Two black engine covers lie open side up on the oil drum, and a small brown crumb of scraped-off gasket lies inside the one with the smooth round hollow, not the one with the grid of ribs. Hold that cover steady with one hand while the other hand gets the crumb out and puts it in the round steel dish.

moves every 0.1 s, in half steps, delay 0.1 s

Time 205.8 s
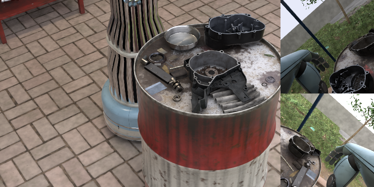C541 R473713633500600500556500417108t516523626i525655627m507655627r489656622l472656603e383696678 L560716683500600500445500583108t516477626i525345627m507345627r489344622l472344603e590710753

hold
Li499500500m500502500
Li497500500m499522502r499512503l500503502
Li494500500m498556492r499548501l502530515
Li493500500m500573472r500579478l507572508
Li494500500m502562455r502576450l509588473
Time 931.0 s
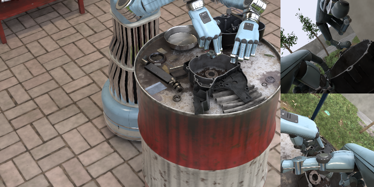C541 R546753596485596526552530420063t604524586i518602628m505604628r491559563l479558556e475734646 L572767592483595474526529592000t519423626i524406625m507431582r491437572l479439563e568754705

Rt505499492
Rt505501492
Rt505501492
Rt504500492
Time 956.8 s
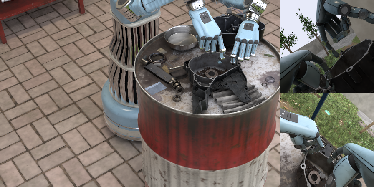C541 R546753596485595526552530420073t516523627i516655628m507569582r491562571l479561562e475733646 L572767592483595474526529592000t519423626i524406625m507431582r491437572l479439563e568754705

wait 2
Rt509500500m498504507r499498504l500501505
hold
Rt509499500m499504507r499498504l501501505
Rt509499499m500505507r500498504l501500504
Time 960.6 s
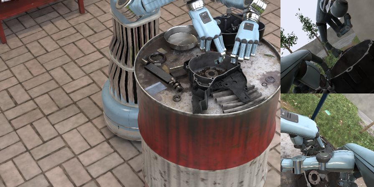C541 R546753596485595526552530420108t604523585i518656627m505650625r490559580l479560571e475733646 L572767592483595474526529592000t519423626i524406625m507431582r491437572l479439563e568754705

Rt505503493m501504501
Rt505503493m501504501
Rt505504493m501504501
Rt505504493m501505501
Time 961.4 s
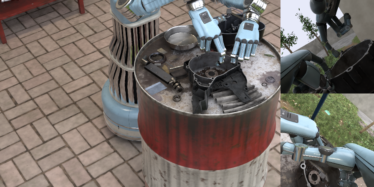C541 R546753596485595526552530420108t616531566i518655628m505660627r490559580l479560571e475733646 L572767592483595474526529592000t519423626i524406625m507431582r491437572l479439563e568754705

Rt503502492
Rt503501491
Rt503502491
Rt502503492
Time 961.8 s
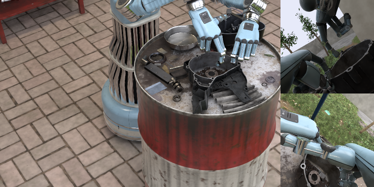C541 R546753596485595526552530420108t620533556i518655628m505660627r490559580l479560571e475733646 L572767592483595474526529592000t519423626i524406625m507431582r491437572l479439563e568754705

Rt502503492
Rt502502491
Rt502502491
Rt501502493
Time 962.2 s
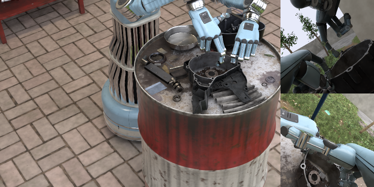C541 R546753596485595526552530420105t623536545i518655628m505660627r490559580l479560571e475733646 L572767592483595474526529592000t519423626i524406625m507431582r491437572l479439563e568754705

hold
Rt500501498
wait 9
Ri501501499
hold
hold
Ri501500500
hold
Ri501500500
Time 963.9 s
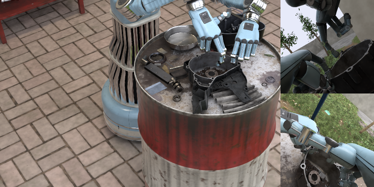C541 R546753596485595526552530420103t623539541i520655627m506660627r490559580l479560571e475733646 L572767592483595474526529592000t519423626i524406625m507431582r491437572l479439563e568754705

Ri501500500
Ri501500500
Ri501500500
Ri501500500
Ri501500500
Ri501500500
Ri501500500
Ri501500500
Ri501500500
Ri501500500
Ri501500500
Ri501500500
Ri501500500
Ri501500500
Ri501500500
hold
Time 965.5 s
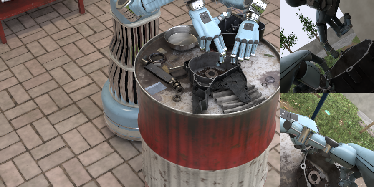C541 R546753596485595526552530420103t623539541i524655627m506660627r490559580l479560571e475733646 L572767592483595474526529592000t519423626i524406625m507431582r491437572l479439563e568754705

hold
Rt490491532i492500500m499435491r501502494l501501495
Rt468485559m501410459
Rt439484572
Rt413491556m502470467l501500497
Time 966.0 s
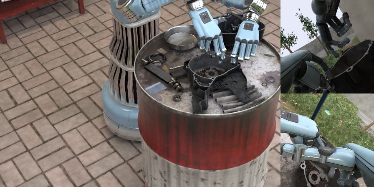C541 R546753596485595526552530420075t594524597i517655627m506576595r491561574l480561567e475733646 L572767592483595474526529592000t519423626i524406625m507431582r491437572l479439563e568754705

Rt425498529r499501499
Rm500498494l501500497
Rt483501501r500501499
Rt493501500r500501499l500500498
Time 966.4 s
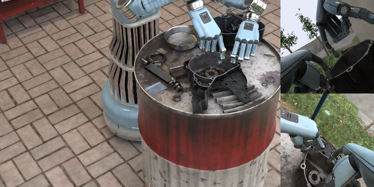C541 R546753596485595526552530420074t520522627i517655627m507569582r491562573l480561564e475733646 L572767592483595474526529592000t519423626i524406625m507431582r491437572l479439563e568754705

Rt509499500m498501505r499498503l500500505
Rt509500500m498503507l500500505
Rm498504507
Rt509500499m500504507r500498503l501500504
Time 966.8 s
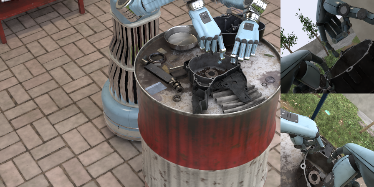C541 R546753596485595526552530420075t528522627i517655627m505572588r490560577l479560568e475733646 L572767592483595474526529592000t519423626i524406625m507431582r491437572l479439563e568754705

Rt509500499m500505507
Rt509499498m500505507r500499502l502500503
Rt509499498m500506507
Rt509499498m500506507
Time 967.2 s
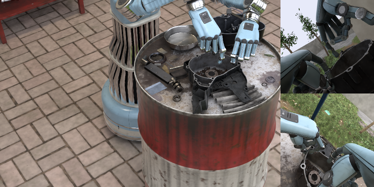C541 R546753596485595526552530420078t539522625i517655627m505578597r490559580l480560571e475733646 L572767592483595474526529592000t519423626i524406625m507431582r491437572l479439563e568754705

Rt509499498m500506507l501500501
Rt509499498m500507506
Rt509500498m501507506
Rt509500497m500508506
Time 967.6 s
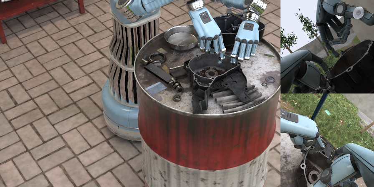C541 R546753596485595526552530420083t550521623i517655627m505586605r490559580l480560571e475733646 L572767592483595474526529592000t519423626i524406625m507431582r491437572l479439563e568754705

Rt509500497m500508506
Rt509500496m500508505
Rt509500496m500509505
Rt508500496m500509505
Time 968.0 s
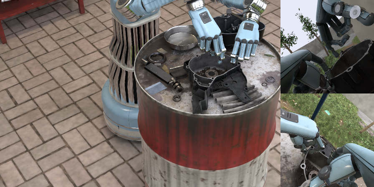C541 R546753596485595526552530420088t563522618i517655627m505597613r490559580l480560571e475733646 L572767592483595474526529592000t519423626i524406625m507431582r491437572l479439563e568754705

Rt508500496m500509504
Rt508500496m500510504
Rt508500496m501510504
Rt508500495m501510503
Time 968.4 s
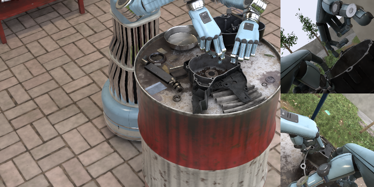C541 R546753596485595526552530420094t572522613i517656627m505607618r490559580l480560571e475733646 L572767592483595474526529592000t519423626i524406625m507431582r491437572l479439563e568754705

Rt508500495m501511503
Rt508500495m500511502
Rt507494493m500511502
Rt507493492m500511501
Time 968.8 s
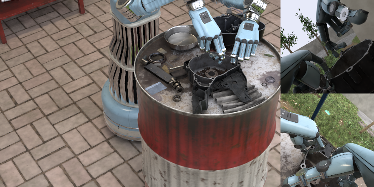C541 R546753596485595526552530420101t582521607i517656627m505620621r490559580l480560571e475733646 L572767592483595474526529592000t519423626i524406625m507431582r491437572l479439563e568754705

Rt507497493m501512501
Rt507497493m501512501
Rt507499493m501512500
Rt506498492m501511500
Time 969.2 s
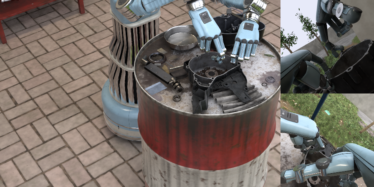C541 R546753596485595526552530420104t592524601i518656627m505634623r490559580l480560571e475733646 L572767592483595474526529592000t519423626i524406625m507431582r491437572l479439563e568754705

Rt506497492m501509500
Rt506498492m501507501
Rt506499492m501505501
Rt506500493m501505501
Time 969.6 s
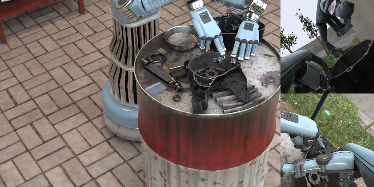C541 R546753596485595526552530420108t599521590i518656627m506643624r490559580l480560571e475733646 L572767592483595474526529592000t519423626i524406625m507431582r491437572l479439563e568754705

Rt506502493m501505501
Rt506502493m501504501
Rt505499492m501504501
Rt505500492m501504501
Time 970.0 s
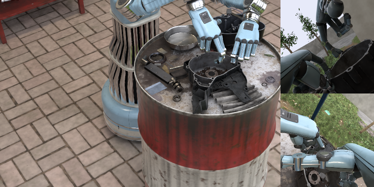C541 R546753596485595526552530420108t607527583i518656627m505649625r490559580l480560571e475733646 L572767592483595474526529592000t519423626i524406625m507431582r491437572l479439563e568754705

Rt504498491m501504501
Rt504498491m501504501
Rt504499491m501504501
Rt504503492m501504501
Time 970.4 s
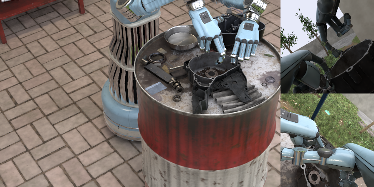C541 R546753596485595526552530420108t613526571i518656627m505654627r490559580l480560571e475733646 L572767592483595474526529592000t519423626i524406625m507431582r491437572l479439563e568754705

Rt504503492m501504501
Rt504503492
Rt503504492m501502500
Rt503504492
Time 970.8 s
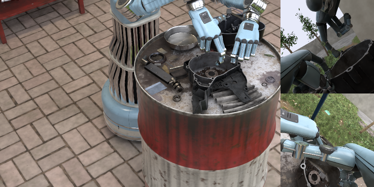C541 R546753596485595526552530420108t618530562i518656627m505657627r490559580l480560571e475733646 L572767592483595474526529592000t519423626i524406625m507431582r491437572l479439563e568754705

Rt503503492
Rt503502491
Rt502502491
Rt502503491
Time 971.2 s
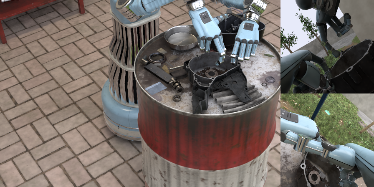C541 R546753596485595526552530420105t621535552i518656627m505657627r490559580l480560571e475733646 L572767592483595474526529592000t519423626i524406625m507431582r491437572l479439563e568754705

Rt502503491
Rt502502491
hold
hold
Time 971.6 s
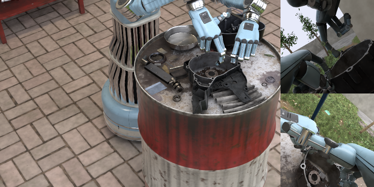C541 R546753596485595526552530420102t624538541i518656627m505657627r490559580l480560571e475733646 L572767592483595474526529592000t519423626i524406625m507431582r491437572l479439563e568754705

hold
Rt500499500
hold
hold
Ri501501500
hold
hold
Ri501501500
hold
hold
Ri501501500
hold
hold
Ri501501500
hold
hold
Ri501501500
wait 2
Ri501501500
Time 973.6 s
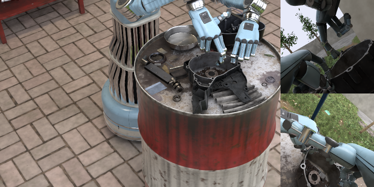C541 R546753596485595526552530420106t624538540i524662627m506657627r490559580l480560571e475733646 L572767592483595474526529592000t519423626i524406625m507431582r491437572l479439563e568754705

hold
hold
Ri501501500
hold
hold
Ri501501500
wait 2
Rt489492532i492487500m499437490r500504492l500501491
Rt467487560m501412454
Rt439487572i493490500m501425453l501501493
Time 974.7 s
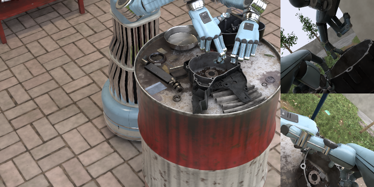C541 R546753596485595526552530420078t614530570i518652628m505598618r490562573l479561564e475733646 L572767592483595474526529592000t519423626i524406625m507431582r491437572l479439563e568754705

Rt414496556i498495500
Rt422503529i499496500
hold
Rt479507502
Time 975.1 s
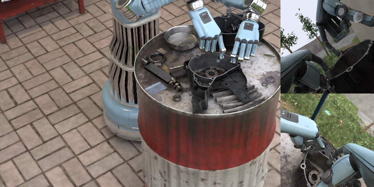C541 R546753596485595526552530420064t521528628i516646627m507569582r490563572l479561563e475733646 L572767592483595474526529592000t519423626i524406625m507431582r491437572l479439563e568754705

Rt494506502i500497501m500500499r500500499
Rt499510503i501490503m500499496r500500497l501500497
Rt500501500i500501500m500500499r500500499l501500500
Ri500503499m500500501
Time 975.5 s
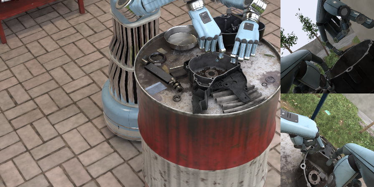C541 R546753596485595526552530420053t516535630i516640629m507569579r491562570l480561561e475733646 L572767592483595474526529592000t519423626i524406625m507431582r491437572l479439563e568754705

Rt500496499r500501501
hold
hold
Rt508486497m498503507r499498503l500500505
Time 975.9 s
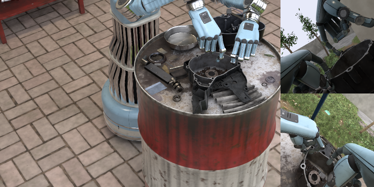C541 R546753596485595526552530420060t516531628i516646627m507569582r491563572l480561563e475733646 L572767592483595474526529592000t519423626i524406625m507431582r491437572l479439563e568754705

Rt508487497
Rt508487497m498504507r499498503l500500505
Rt509495498m500504507r500498503l501500504
Rt509498499m500505507r500498503
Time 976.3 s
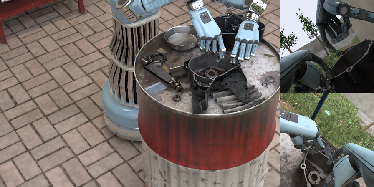C541 R546753596485595526552530420073t526520626i516646627m505573590r490561576l479561568e475733646 L572767592483595474526529592000t519423626i524406625m507431582r491437572l479439563e568754705

Rt509498498m500505507r500498503l502500503
Rt509500499m500506507l502500503
Rt509499498m500506507
Rt509498498m500506507
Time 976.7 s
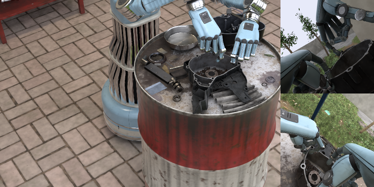C541 R546753596485595526552530420080t539517624i516646627m505581601r490559580l480560571e475733646 L572767592483595474526529592000t519423626i524406625m507431582r491437572l479439563e568754705

Rt509499498m500507506
Rt509500498m500507506l501500500
Rt509501498m500508506
Rt509501497m500508506
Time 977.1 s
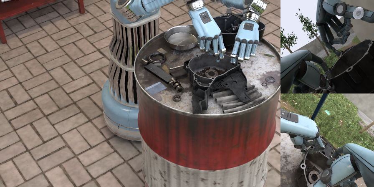C541 R546753596485595526552530420084t549517622i516646627m505588608r490559580l480560571e475733646 L572767592483595474526529592000t519423626i524406625m507431582r491437572l479439563e568754705

Rt509502497m500508505
Rt509502497m500509505
Rt509500496m500509505
Rt508499496m501509504
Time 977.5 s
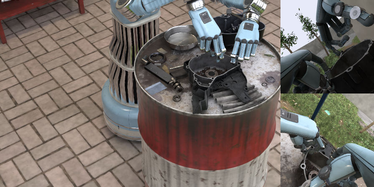C541 R546753596485595526552530420085t562522618i517646627m505600615r490559580l480560571e475733646 L572767592483595474526529592000t519423626i524406625m507431582r491437572l479439563e568754705

Rt508499496m501510504
Rt508500496m501510504
Rt508500495m500510503
Rt508501495m500511503
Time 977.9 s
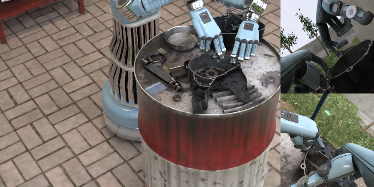C541 R546753596485595526552530420092t571520614i517647627m506610619r490559580l480560571e475733646 L572767592483595474526529592000t519423626i524406625m507431582r491437572l479439563e568754705

Rt507495493m500511502
Rt507492492m501511502
Rt506492492m501511501
Rt507497493m501512501
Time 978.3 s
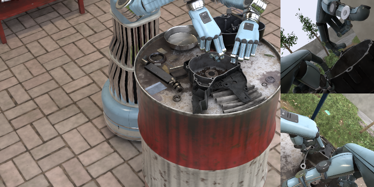C541 R546753596485595526552530420104t580514605i517647627m505622622r490559580l480560571e475733646 L572767592483595474526529592000t519423626i524406625m507431582r491437572l479439563e568754705

Rt508501494m501512501
Rt508502495m501512500
Rt507501494m501512500
Rt507502494m501510500
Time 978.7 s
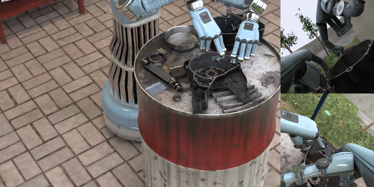C541 R546753596485595526552530420108t590517598i518647627m505637623r490559580l480560571e475733646 L572767592483595474526529592000t519423626i524406625m507431582r491437572l479439563e568754705

Rt507502494m501507501
Rt507503494m501505501
Rt507503494m501505501
Rt506502493m501505501
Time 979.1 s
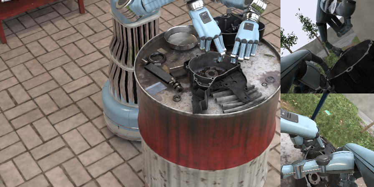C541 R546753596485595526552530420108t599520591i518647627m505644624r490559580l480560571e475733646 L572767592483595474526529592000t519423626i524406625m507431582r491437572l479439563e568754705

Rt506502493m501505501
Rt506501493m501504501
Rt506502493m501504501
Rt505502492m501504501
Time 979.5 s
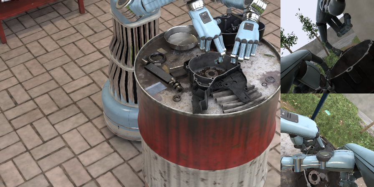C541 R546753596485595526552530420105t607527583i517646627m505650625r490559580l480560571e475733646 L572767592483595474526529592000t519423626i524406625m507431582r491437572l479439563e568754705

Rt504498491m501504501
Rt504498491m501504501
Rt504500492m501504501
Rt504501492m501504501
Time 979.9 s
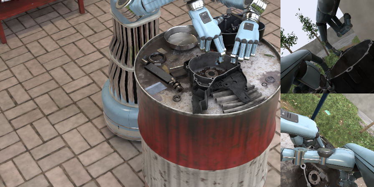C541 R546753596485595526552530420108t612526573i517646627m505655627r490559580l480560571e475733646 L572767592483595474526529592000t519423626i524406625m507431582r491437572l479439563e568754705

Rt504502492
Rt504503492
Rt504504492
Rt504504492
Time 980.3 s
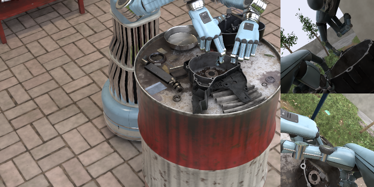C541 R546753596485595526552530420107t617528562i516646627m506658627r490559580l480560571e475733646 L572767592483595474526529592000t519423626i524406625m507431582r491437572l479439563e568754705

Rt503504492
Rt503502491
Rt502500490
Rt502502491
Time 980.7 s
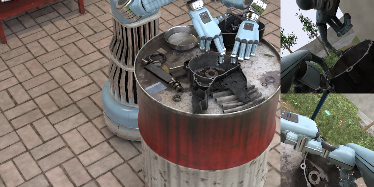C541 R546753596485595526552530420102t621534552i516646627m506658627r490559580l480560571e475733646 L572767592483595474526529592000t519423626i524406625m507431582r491437572l479439563e568754705

Rt502501491
Rt502503492
Rt501502494
Rt500500499
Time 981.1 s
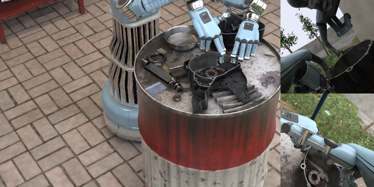C541 R546753596485595526552530420098t624537542i516646627m506658627r490559580l480560571e475733646 L572767592483595474526529592000t519423626i524406625m507431582r491437572l479439563e568754705

Rt500500499
Rt500499499
hold
Rt500500499
Rt500500499
hold
Ri501502500
hold
hold
Ri501502500
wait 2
Ri501502500
hold
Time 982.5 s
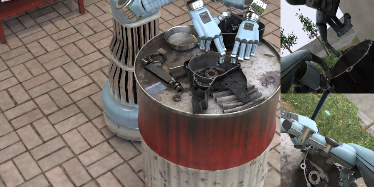C541 R546753596485595526552530420101t624537540i520651628m506658627r490559580l480560571e475733646 L572767592483595474526529592000t519423626i524406625m507431582r491437572l479439563e568754705

hold
Ri501502500
hold
hold
Ri501502499
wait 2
Ri501502499
hold
Ri501502499
Ri501502499
R500494500
R500490500i501502499
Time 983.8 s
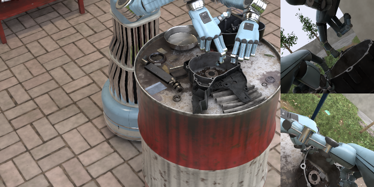C541 R546752596485595526552530420104t624537540i522656625m506658627r490559580l480560571e475733646 L572767592483595474526529592000t519423626i524406625m507431582r491437572l479439563e568754705

R499490501
R499500501i501502499
hold
Ri501502499
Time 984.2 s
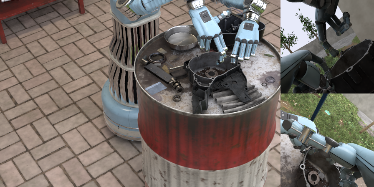C541 R546752596485595526552530420105t624537540i523658624m506658627r490559580l480560571e475733646 L572767592483595474526529592000t519423626i524406625m507431582r491437572l479439563e568754705

Ri501502499
hold
Ri501502499
Ri501502499
hold
Ri501502499
hold
Ri501502499
hold
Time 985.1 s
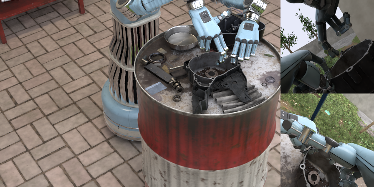C541 R546752596485595526552530420107t624537540i525663622m506658627r490559580l480560571e475733646 L572767592483595474526529592000t519423626i524406625m507431582r491437572l479439563e568754705

Rt497496513i491488505m499472502r500504492l500501491
Rt482490544m500421475
Rt457487566m501416453
Rt428491567
Rt409500545
